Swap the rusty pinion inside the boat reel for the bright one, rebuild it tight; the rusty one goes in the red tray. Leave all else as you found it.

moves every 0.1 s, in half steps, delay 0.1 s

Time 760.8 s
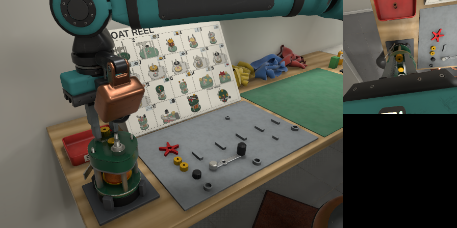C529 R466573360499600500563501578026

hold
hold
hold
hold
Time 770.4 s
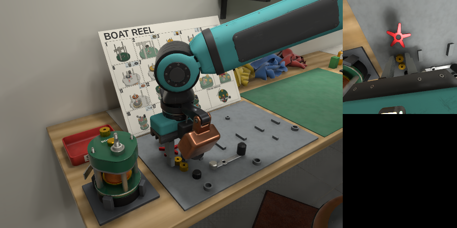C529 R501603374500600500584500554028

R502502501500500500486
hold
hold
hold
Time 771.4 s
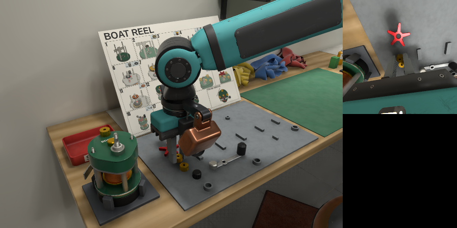C529 R501600374499600500584501554018

R502486501
hold
hold
hold
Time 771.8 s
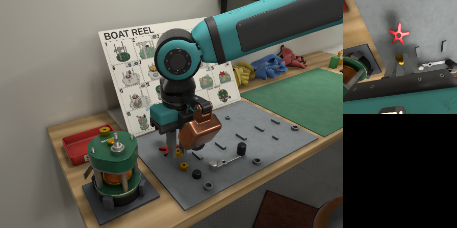C529 R501597374499600500584500554018

R501482498
R501460498
R502426501
R502398504500498500500
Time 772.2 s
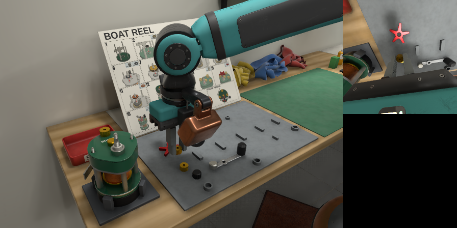C529 R501594374499600500584500554018

R496374500500494500500
R487364491500490500500
R469374478500478500500
R453394463500466500500
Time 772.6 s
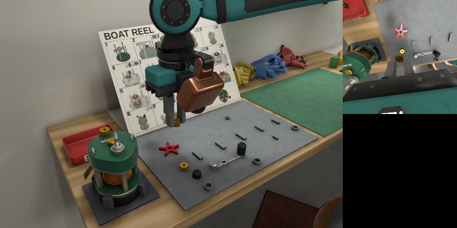C529 R499571373499600500581501558018

R428422443500450500500
R406448425500436500500
R390470415500424500500
R386486412500418500500
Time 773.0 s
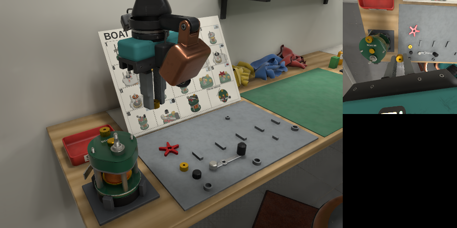C529 R488560364499600500563500578018

R387494419500420500500
R395500426500426500500
R415510442501442502500
R439524456501456502500
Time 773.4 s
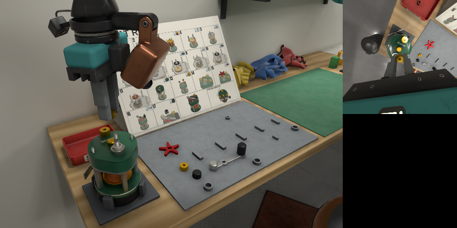C529 R469559351500600500524500597018

R468538474
R486548488498486500500
R498548496
R504542500
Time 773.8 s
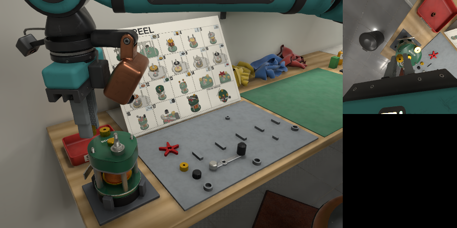C529 R463565346500600500509500600018

R504528502
hold
hold
hold
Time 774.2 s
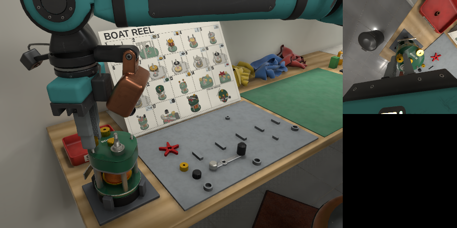C529 R463569346500600500508500600018

hold
R502504500
R502508500
R500512500
R500514500
R500514502
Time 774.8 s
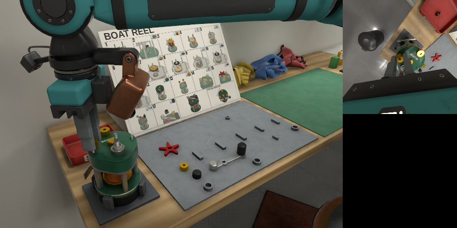C529 R463570346500600500508500600018

R502514502
R502512502
hold
hold
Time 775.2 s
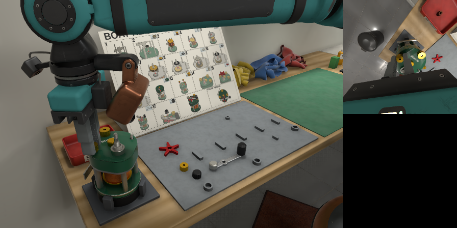C529 R463572346500600500508500600018

R502504500500544500500
R502502500500588500500
R502502500500622500500
R502502499500634500500
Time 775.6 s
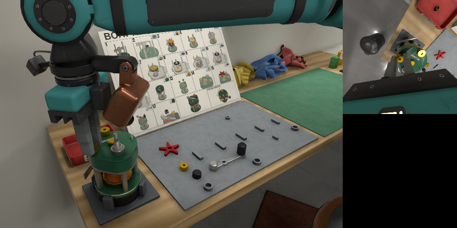C529 R463572346500600500527500596018

R502502499500638500500
R503502500500640500500
R503502500499640501500
R503502499499640502500
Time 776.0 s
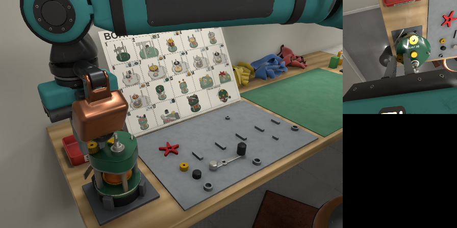C529 R463572346500600501586500551018

R502502501499640502500
R502502500500640500500
R502504500500640500500
R502504499501640502500
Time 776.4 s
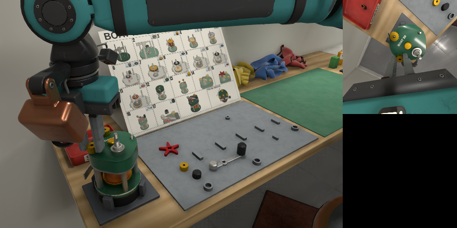C529 R464572346501600501594500466018

R502504499501640502500
R503504500501640502500
R503504500500640500500
R503504499500640500500
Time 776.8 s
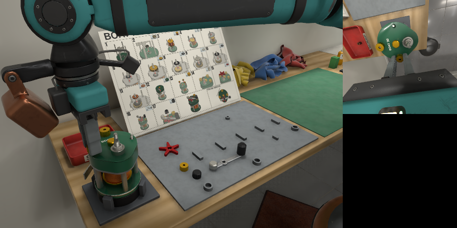C529 R464573346501600501551500414018

R502504501500640500500
R502504500500640500500
R502504500500640502500
R502504501500640500500
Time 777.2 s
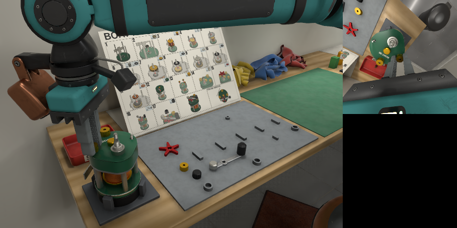C529 R464573345501600500475500403018

R503504501500640500500
R501504502500640500500
R502502501500640500500
R502502501500640500500
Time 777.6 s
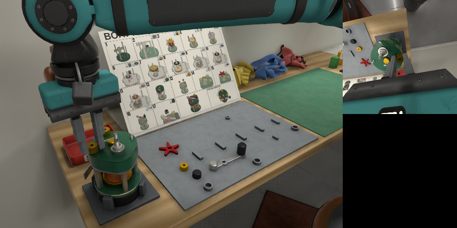C529 R464573345500600499414500450018

R504502501500640500500
R504502501500642500500
R504502500500642500500
R504502501499634498500
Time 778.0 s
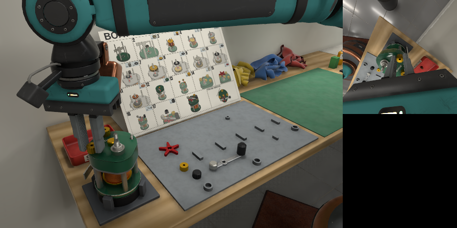C529 R463573345500600499403500526018

R504502500499596498500
hold
hold
R504502501500508500500
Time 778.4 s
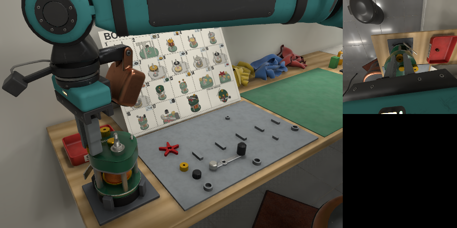C529 R463573345499600500435500576018

hold
hold
hold
R504502501498500499514
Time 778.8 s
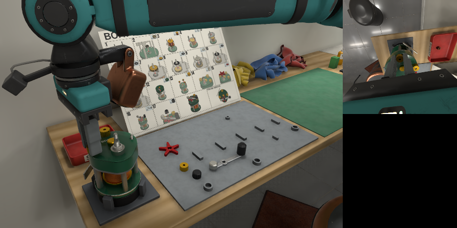C529 R463573345499600500437500578018

R504502501498500499507
hold
R503500500500500500500
R502500501500476500500
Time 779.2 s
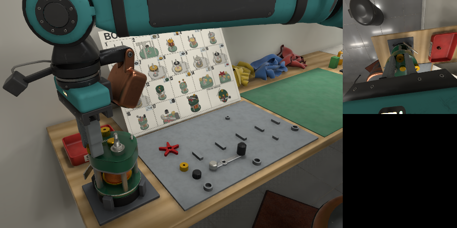C529 R463573345500600499437500578025

R502500501500434500500
R502498501500394500500
R501498501500370500500
R503500501500362500500
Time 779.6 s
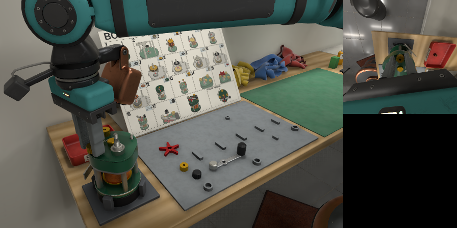C529 R463573345500600499413501549025

R503500501500360500500
R502500502500360502500
R504498502500360502500
R504498501500360502500
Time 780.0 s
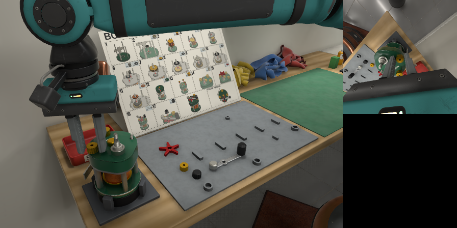C529 R463573345501600500402501482025

R504500501500358500500
R502500501500358500500
R501500501500358500500
R501498502500360500500
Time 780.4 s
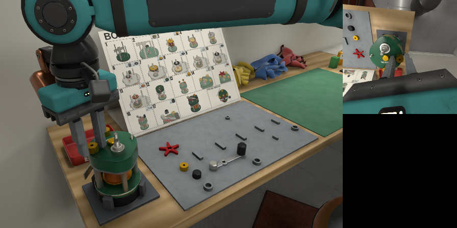C529 R464573345501600500453501412025

R503500501500360500500
R504500501498360500500
R504500502498360500500
R503500503500360500500
